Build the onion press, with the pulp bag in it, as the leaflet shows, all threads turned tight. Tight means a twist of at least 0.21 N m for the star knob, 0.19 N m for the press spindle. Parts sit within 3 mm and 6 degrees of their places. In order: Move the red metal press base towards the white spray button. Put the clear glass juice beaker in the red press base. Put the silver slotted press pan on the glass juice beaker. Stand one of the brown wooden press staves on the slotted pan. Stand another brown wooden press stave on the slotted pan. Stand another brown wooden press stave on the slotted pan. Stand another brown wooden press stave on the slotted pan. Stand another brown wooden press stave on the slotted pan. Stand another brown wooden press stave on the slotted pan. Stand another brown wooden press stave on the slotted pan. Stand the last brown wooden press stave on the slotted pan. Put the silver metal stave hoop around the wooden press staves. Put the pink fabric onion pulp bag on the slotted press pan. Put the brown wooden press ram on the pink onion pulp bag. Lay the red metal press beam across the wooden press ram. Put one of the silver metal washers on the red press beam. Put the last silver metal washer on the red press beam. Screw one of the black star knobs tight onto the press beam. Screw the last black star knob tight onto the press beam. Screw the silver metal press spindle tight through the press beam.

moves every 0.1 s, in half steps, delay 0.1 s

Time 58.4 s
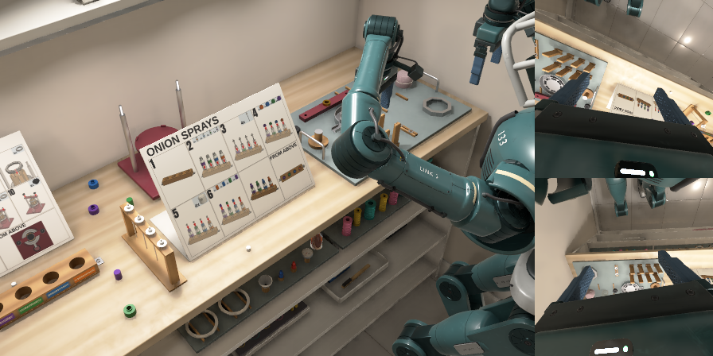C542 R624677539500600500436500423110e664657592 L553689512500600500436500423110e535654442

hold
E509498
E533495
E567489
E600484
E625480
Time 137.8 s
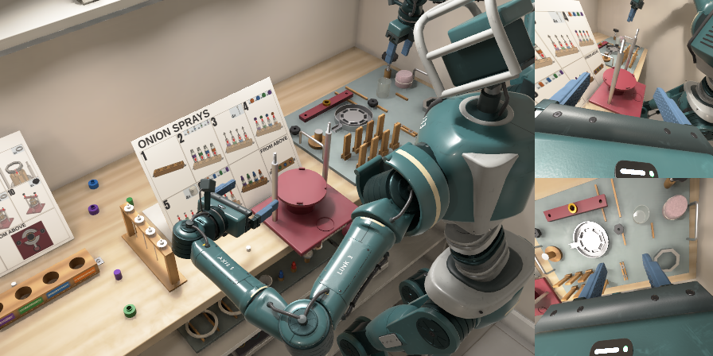C542 R589710615488598513578501562061e662642577 L485712476558520579581500441108e508702381

hold
hold
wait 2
R499514514498500499500e494516511
R499528530497500497500e490532522
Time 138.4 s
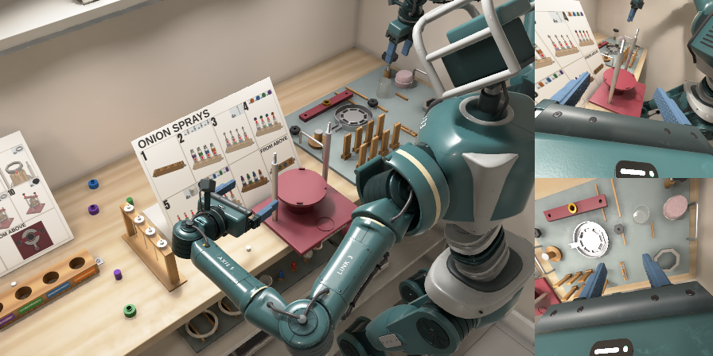C542 R589710616488598513578501562061e662643578 L486712476558520579581500441108e508702381

R500538541495500496500e483544530
R499544546494500495500e478550531
R500550551492500494500e469554532
R500554557491500492500e463558532
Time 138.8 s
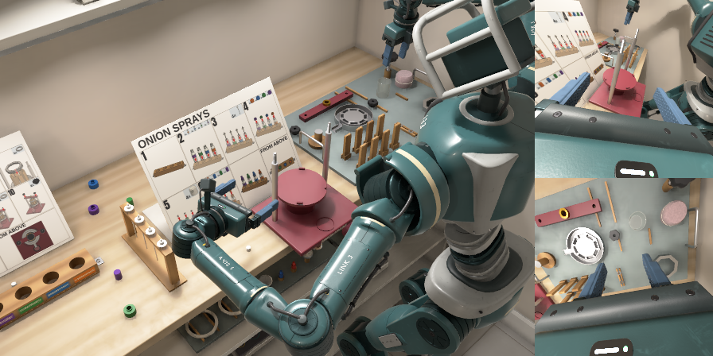C542 R588717623491599510578501562061e659650583 L486712476558520579581500441108e508702381

R500556557492500494500e462558528
R500560551492500494500
R497558544495498493500
R497554536497498495500
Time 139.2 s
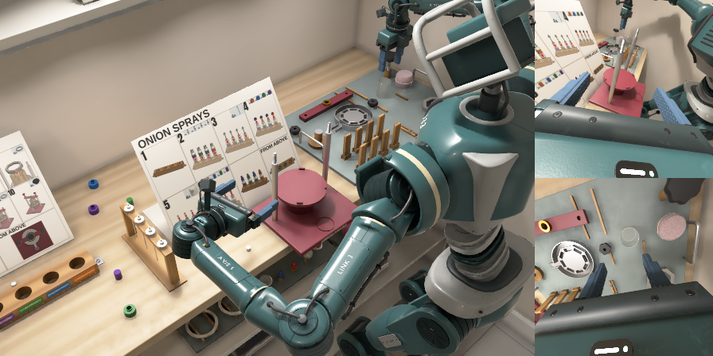C542 R588730636497600502578501562061e647663589 L486712476558520579581500441108e509702381

R499550527497500497500
R498542522
R498524512498500499500
R499508504
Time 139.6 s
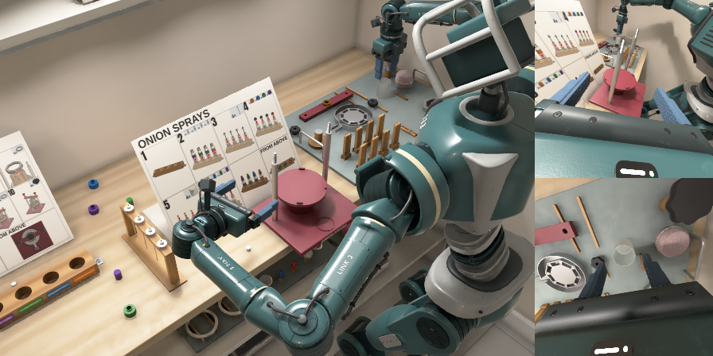C542 R588739641499600500578501563061e642668590 L486712476558520579581500441108e509702381

hold
hold
R500510500
R501518498500500500503
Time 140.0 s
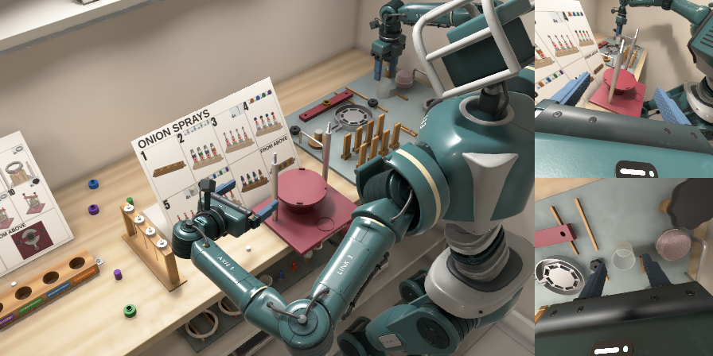C542 R588741641500600499578501563061e641669590 L486712476558520579581500441108e508702381

R500530497
R500536497500500500493
R500540497
R501538498
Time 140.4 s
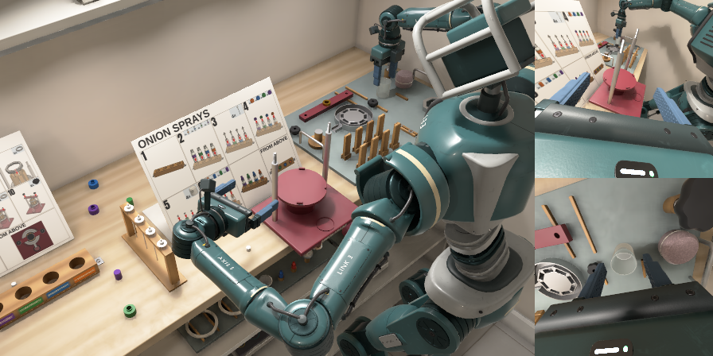C542 R588747641500600499578501563057e640672591 L485712476558520579581500441108e508702381

R500532500
R500524500
R500512500
R500504500502500501503
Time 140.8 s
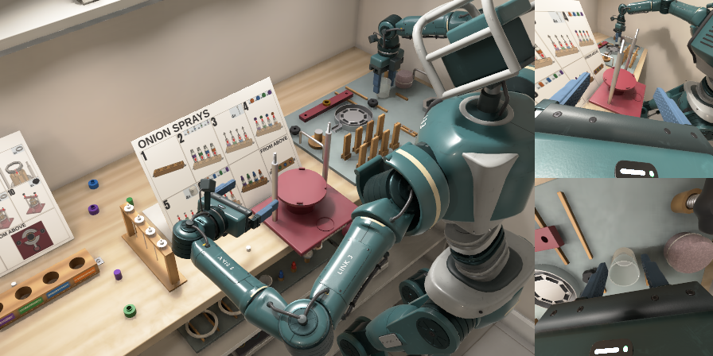C542 R588753641500600499578501563057e639675591 L485712476558520579581500441108e508702381

R500500500
R500500500500500500496
R500500500
hold
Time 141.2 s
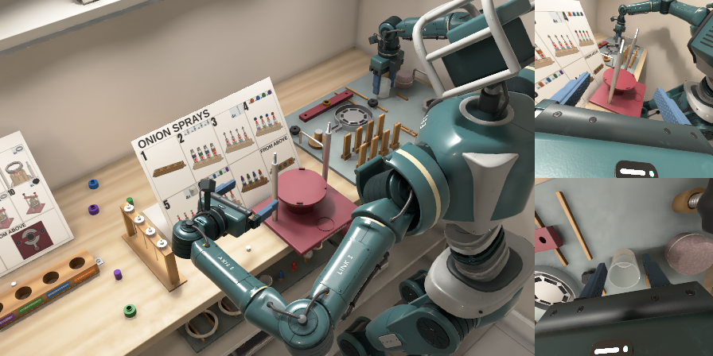C542 R588754641499600499578501563056e640675591 L486712476558520579581500441108e508702381

hold
R500500500500500500496
hold
R500500500500500500496
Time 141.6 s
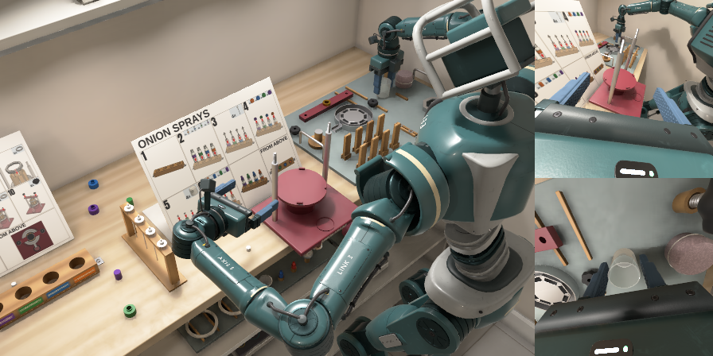C542 R588754641499600499578501563052e640675591 L485712476558520579581500441108e508702381

hold
R500500500500500500496
hold
R500500500500500500496
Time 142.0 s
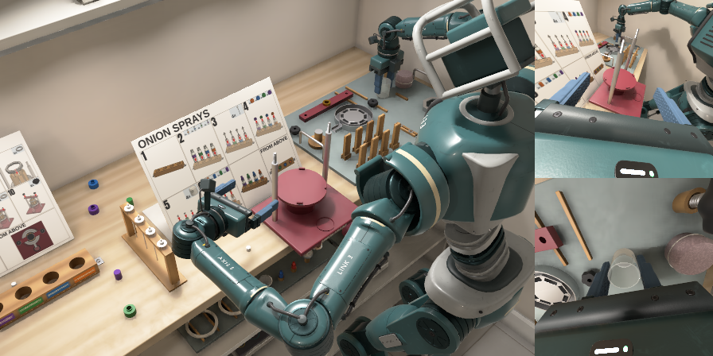C542 R588754641499600499578501563043e640675591 L485712476558520579581500441108e508702381

hold
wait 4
R501478498
R501454496
R498440490
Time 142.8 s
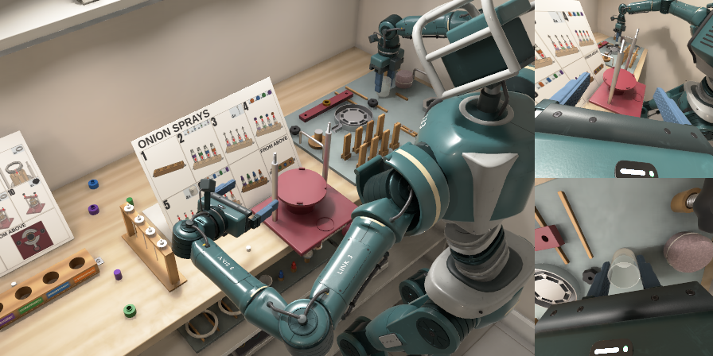C542 R588749640499600500578501563043e641673591 L485712476558520579581500441108e508702381

R497442482
R496444471
R494448457500498500500
R491454441
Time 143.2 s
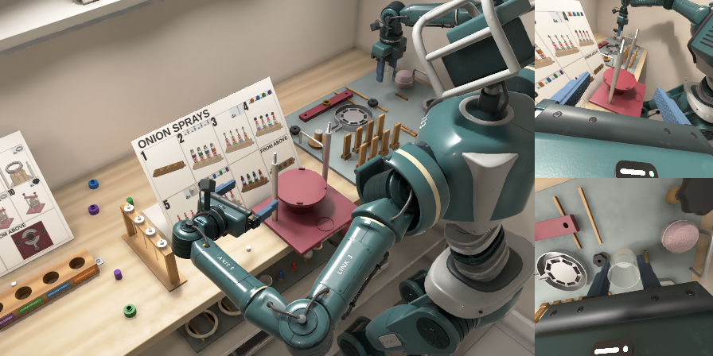C542 R587737634499600500577501563043e646666590 L486712476558520579581500441108e508702381

R491460428498496499500
R490464420498496499500
R491468416500496500500
R490472412500496500500e523472488
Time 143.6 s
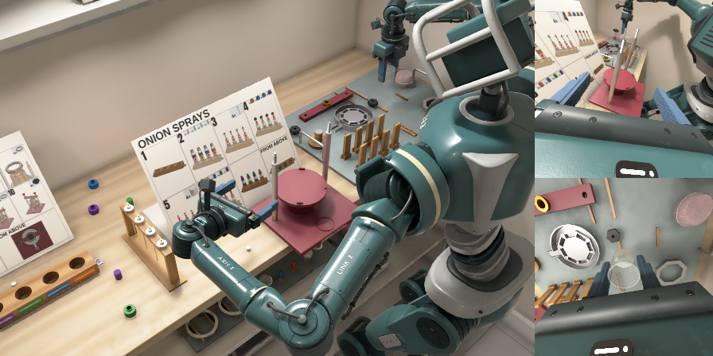C542 R585730621500600500576500565043e651661588 L485712476558520579581500441108e508702381

R489474409497496500500
R488476410497496500500
R488480410498494499500
R486486409
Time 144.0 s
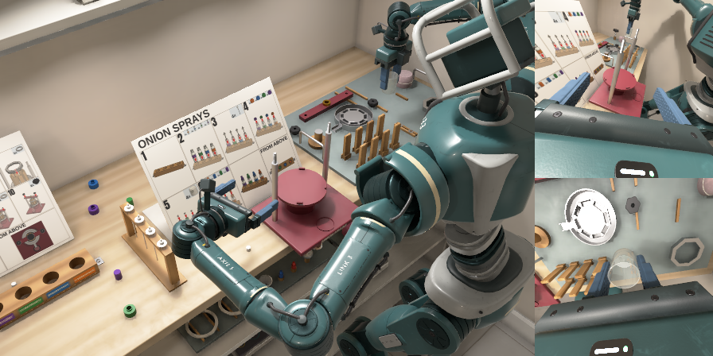C542 R583725599500600500573500568043e656656586 L486712476558520579581500441108e508702381

R485490408500496500500
R482494408499496502500e484478495
R482496408499496502500
R482498408498496499500
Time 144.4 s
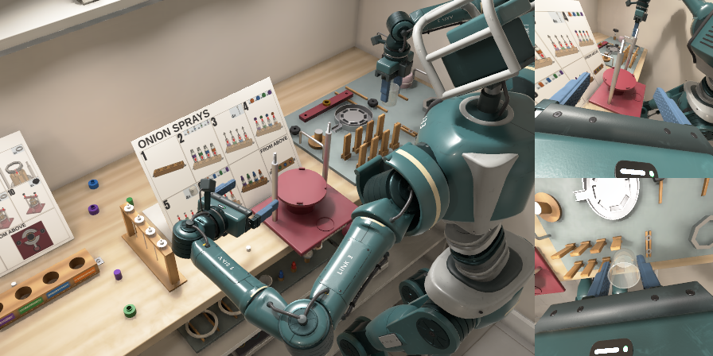C542 R579723580499600500572500570043e653651584 L486712476558520579581500441108e508702381

R482498408498496499500
R482498408498496499500
R482498408499496502500
R481498410499494502500e449472487
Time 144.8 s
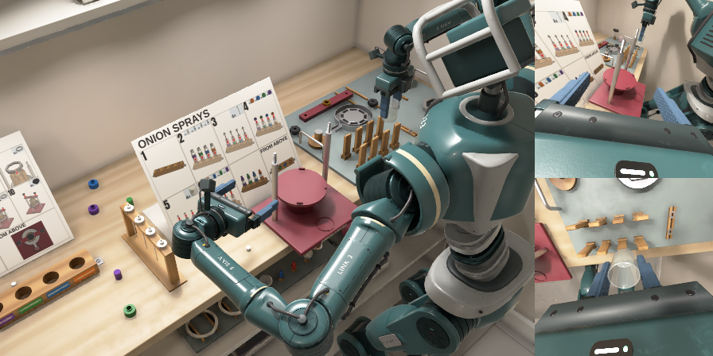C542 R576723560500600500569500572043e644647583 L485712476558520579581500441108e508702381

R482498411
R481498410500496500500
R478498410500496500500
R473498413500496500500
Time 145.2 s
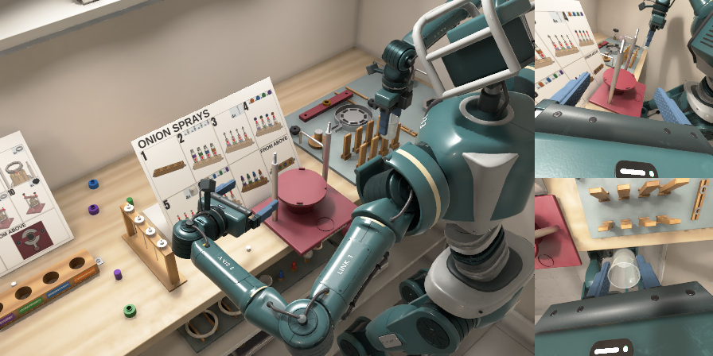C542 R572722541500600500567500574043e631641579 L486712476558520579581500441108e508702381

R467498417497496500500
R458498419497496500500
R451500424499496502500
R443502428500494500500e417492450
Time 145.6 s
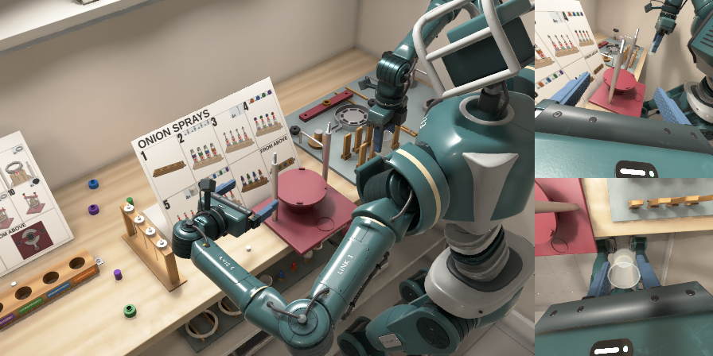C542 R563722524500600500565500576043e613638572 L486712476558520579581500441108e508702381

R437502431500494500500
R433502433
R432506437499496502500
R431512442499496502500
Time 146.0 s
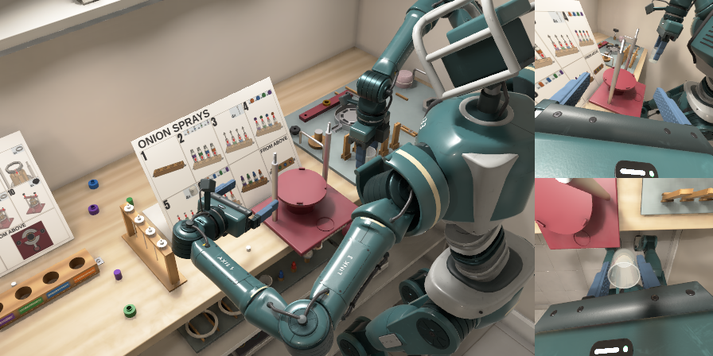C542 R549723510500600500562500578043e597639560 L485712476558520579581500441108e508702381

R430516446499496502500
R434524454500496500500
R439532461500496500500
R449544471
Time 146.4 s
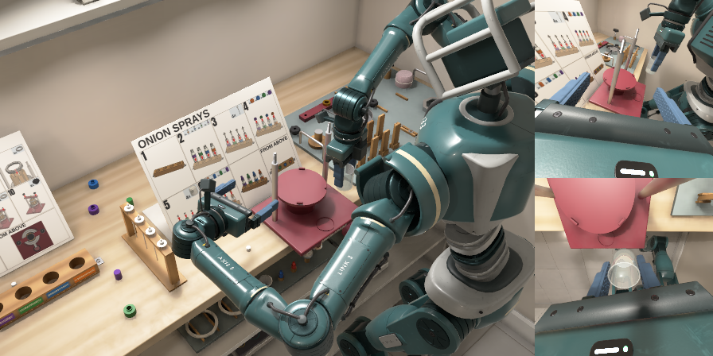C542 R536728499501600500560500580043e583645550 L485712476558520579581500441108e508702381

R458552479500498503500
R470558486
R481560492
R488558496e478542495
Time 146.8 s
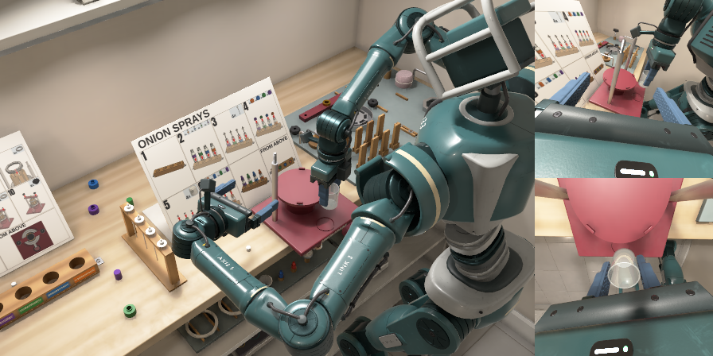C542 R529740496500600500559500581043e576653544 L485712476558520579581500441108e508702381

R491554498e482548503
R496534499
hold
hold
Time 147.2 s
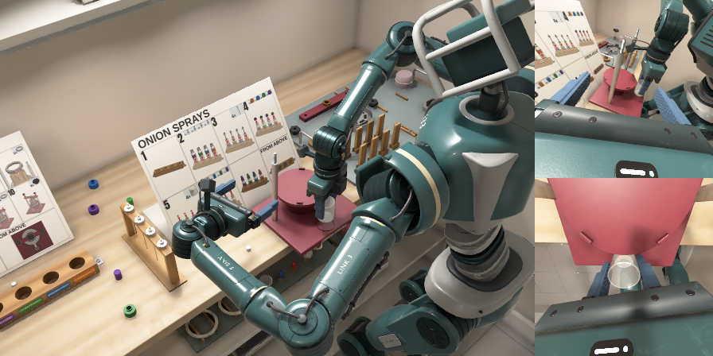C542 R528747495500600500559500581043e574660545 L485712476558520579581500441108e508702381

hold
R500502500e501510506
R500506500
R500510500e498520509
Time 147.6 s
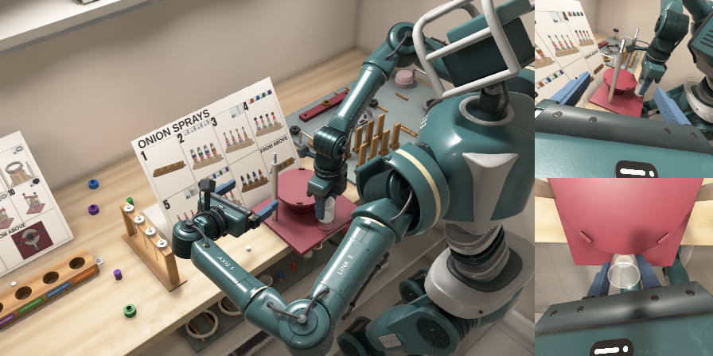C542 R528748495500600500559500581043e574661545 L485712476558520579581500441108e509703381

R500512500
R500514500e498524509
R500516500
R500514500e498526509
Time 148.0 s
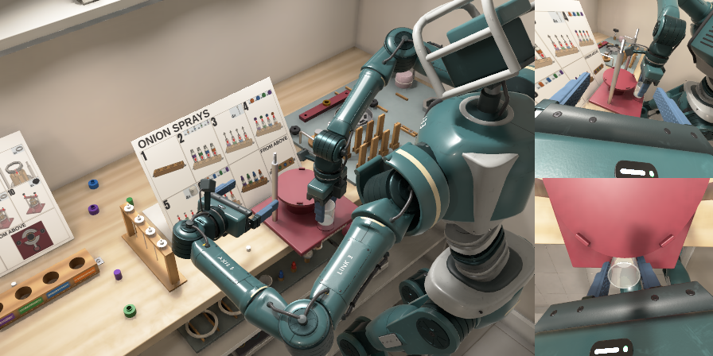C542 R528751495500600500559500581043e573666547 L485712476558520579581500441108e509703381

R500512500
R500510500
R500508500
hold
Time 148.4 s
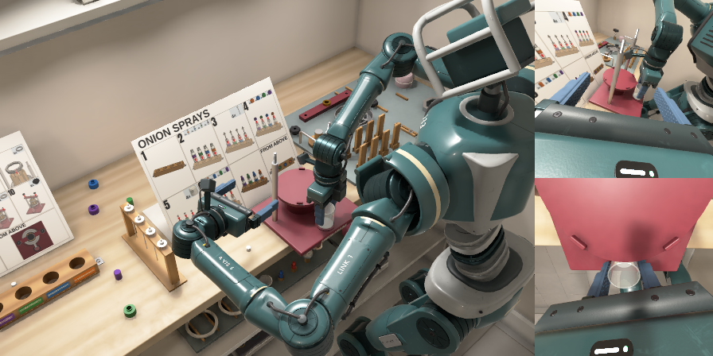C542 R528753495500600500559500581043e573668547 L485712476558520579581500441108e508702381

R500502500
hold
hold
R500502500
R500504500
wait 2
R500504500500500500514
R500504500500500500513
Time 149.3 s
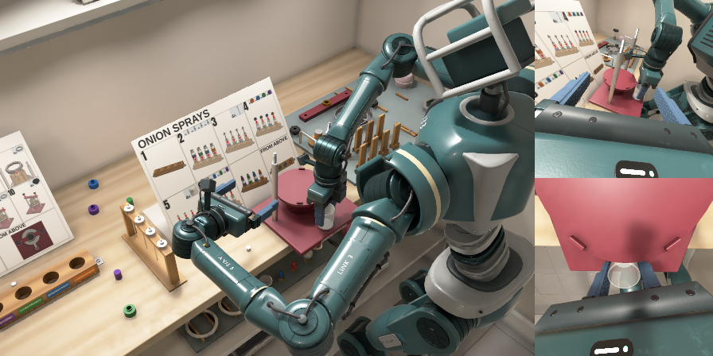C542 R528753495500600500559500581043e573668547 L486712476558520579581500441108e508702381

hold
hold
hold
hold
R500480500
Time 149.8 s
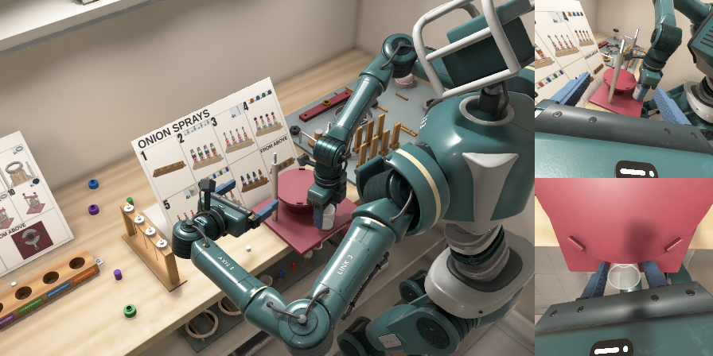C542 R528754495500600500559500581056e573669547 L486712476558520579581500441108e508702381

R499460502
R497446503500500500505
R497440503498500499506
R498432506500502500500
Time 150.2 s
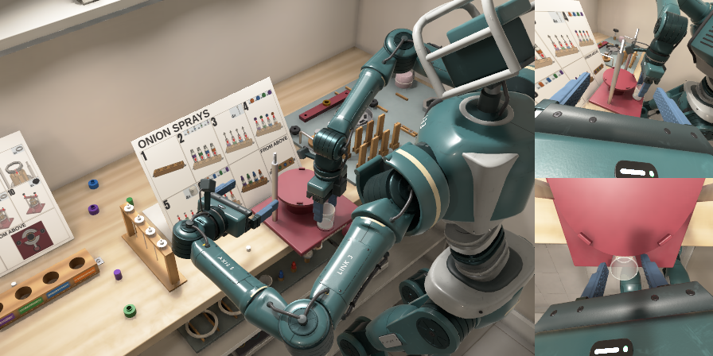C542 R527745495499600500559501581061e575664548 L486712476558520579581500441108e508702381

R497426507500504500505
R495430509500506500500
R494434511500506500503
R494442511
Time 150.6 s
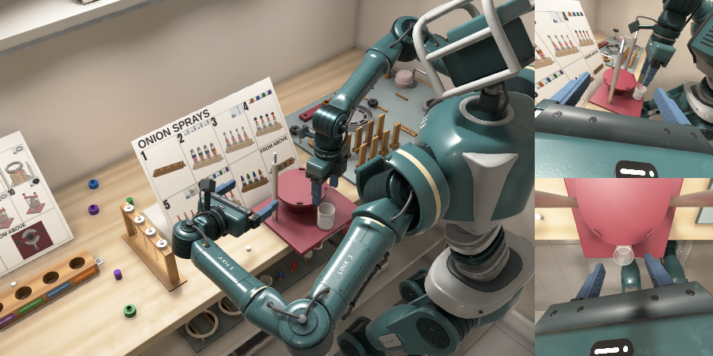C542 R527730497499600500562501579070e578656550 L486712476558520579581500441108e508702381

R497454507501502498500
R499474504
R499492502500502500500
hold
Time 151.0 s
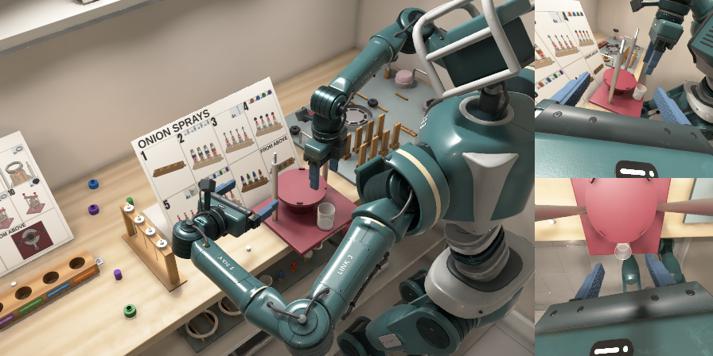C542 R526722498500600500563500578070e579654550 L485712476558520579581500441108e508702381

hold
R519496515500504500505
R536492529500508500500
R547488541500512500500
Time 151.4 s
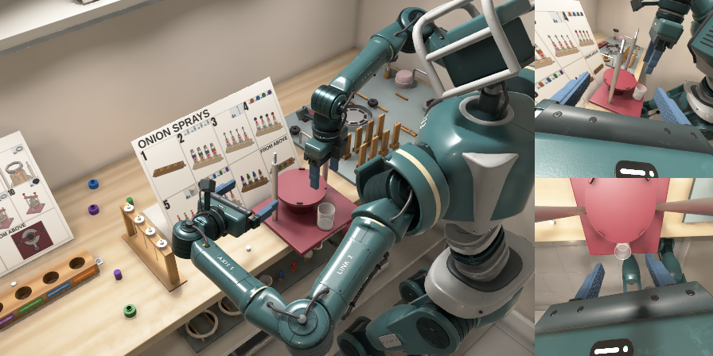C542 R528722500500600500565500576075e582652554 L485712476558520579581500441108e508702381

R553490543498514499503
R556490551498518499500
R559490558500520500503
R553492564501522498500
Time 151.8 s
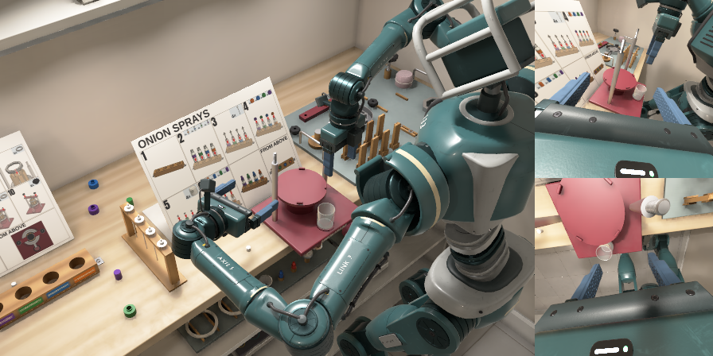C542 R540719510499600499573501568081e593649565 L485712476558520579581500441108e508702381

R548496568501522498500
R543500577501522498500
R540506581500522500503
R534508585500524500500
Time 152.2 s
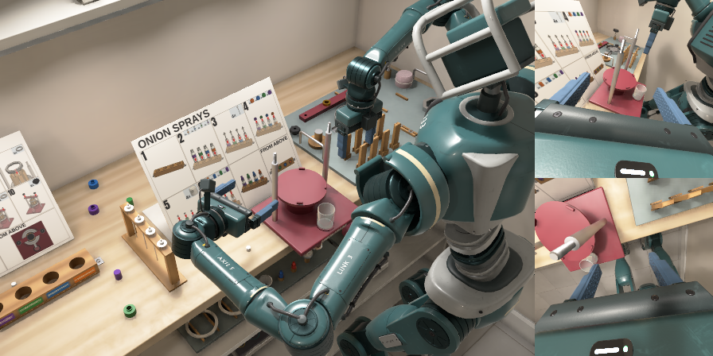C542 R550719526499600500583501556084e607648575 L485712476558520579581500441108e509702381

R532512588501524498500
R530512586501524498500
R530514586500524500504
R527514587500524500500
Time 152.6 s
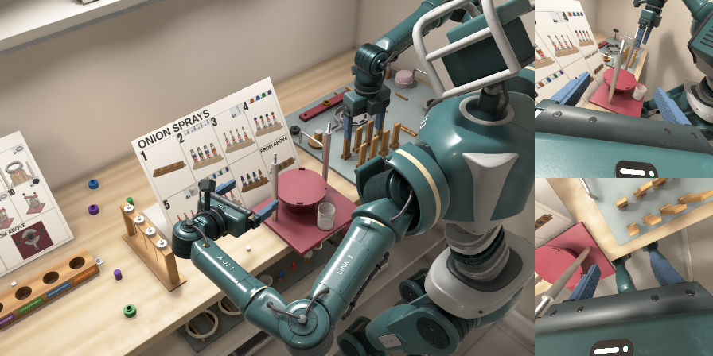C542 R556721542499600500591501542084e618650581 L485712476558520579581500441108e509702381

R525516587500524500500
R520516589501524498500
R518518589501524498500
R512522587500520500500
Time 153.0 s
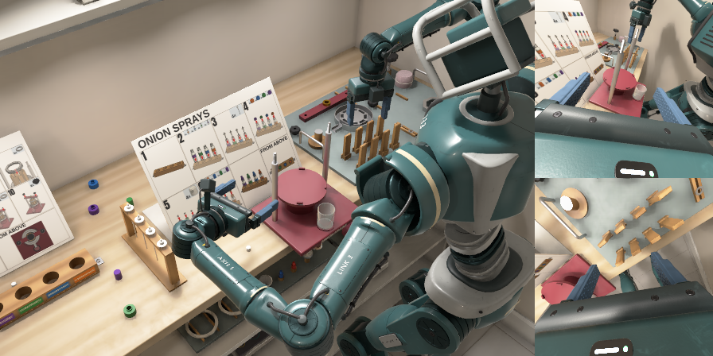C542 R561724563499600500597501523088e632655586 L486712476558520579581500441108e509702381

R507526586500518500503
R499528587500518500500
R495532586501518498500
R493534585503518500500
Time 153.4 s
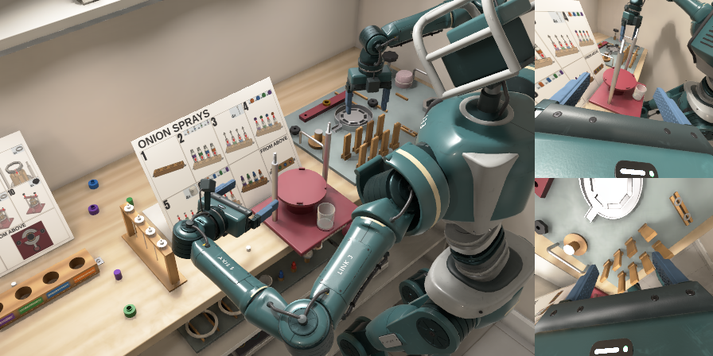C542 R562730581499600499600501509091e635661588 L486712476558520579581500441108e509702381

R493536582502518501500
R492540576500518500500
R491544568500516500500
R493546556502512501500
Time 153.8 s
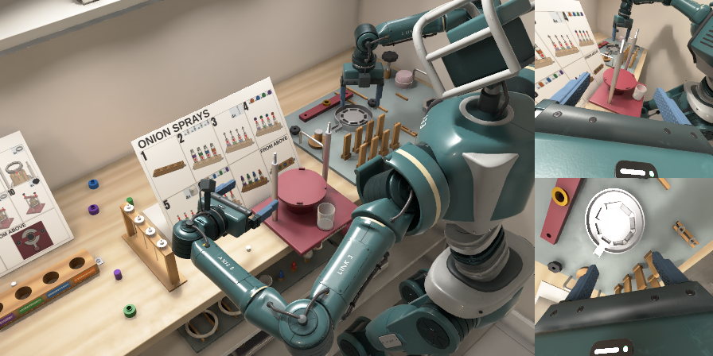C542 R561738598500600499600500496091e633667589 L486712476558520579581500441108e509702381

R496546546502508501500
R496546533
R497544523502502501500
R498528512
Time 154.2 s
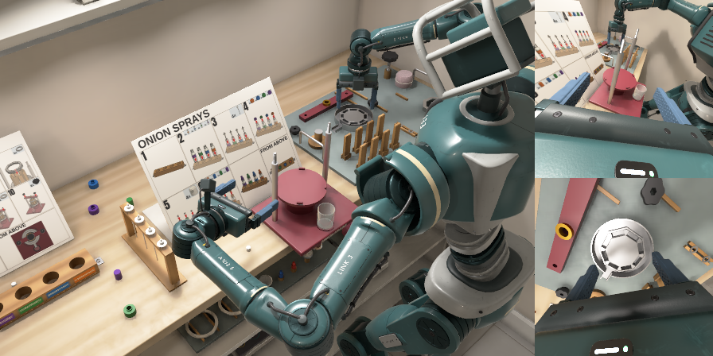C542 R560748606500600499600500492091e630673590 L486712476558520579581500441108e509702381

R499510504500502500500
hold
hold
R501502498
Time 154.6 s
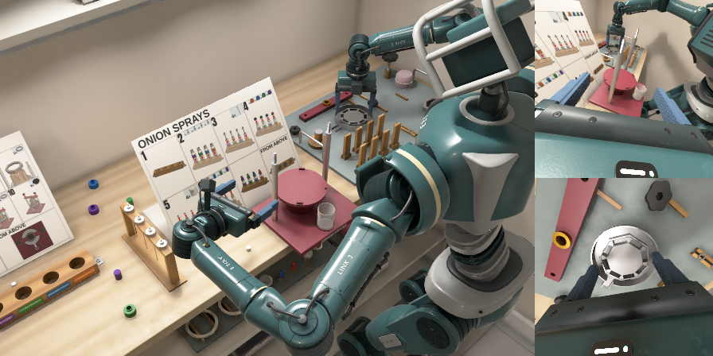C542 R560751607500600500600500490091e629673590 L485712476558520579581500441108e509702381

R501506498
R500512497
R501514496
R500516497
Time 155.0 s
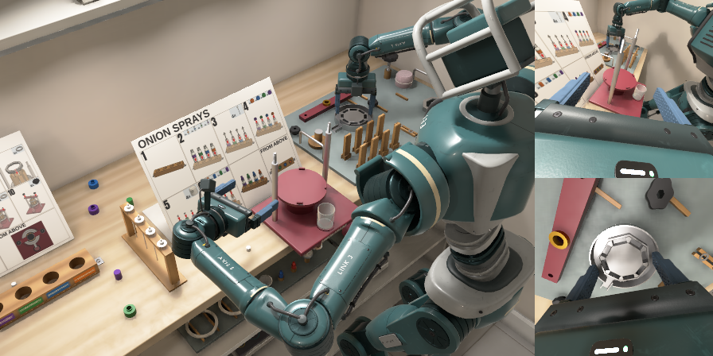C542 R560753607500600500600500490091e629674590 L485712476558520579581500441108e508702381

R501518498
R500518500e494500498
R500516500 Le500500500
R499510502
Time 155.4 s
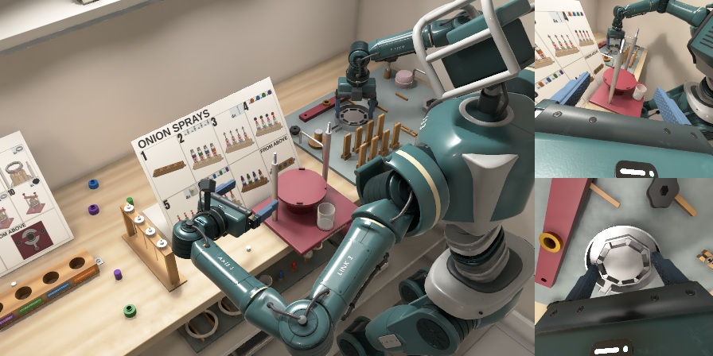C542 R560756607500600500600500490091e628675590 L485712476558520579581500441108e508703381

R500508500
hold
R500502500
hold
